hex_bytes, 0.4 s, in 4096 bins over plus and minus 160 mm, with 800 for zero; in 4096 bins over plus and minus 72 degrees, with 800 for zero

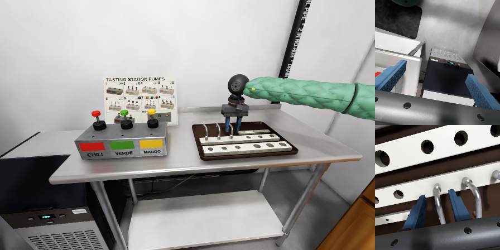R 216 343 620, 0 100 -4, -99 0 -10, 40. L -555 143 278, 0 100 0, -99 0 -10, 110. Base. Head -6 27. Camera 1343, 0 46 89, 100 0 0

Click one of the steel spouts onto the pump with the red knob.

7FC800811800800800FF2800800800800800800000800800800800800
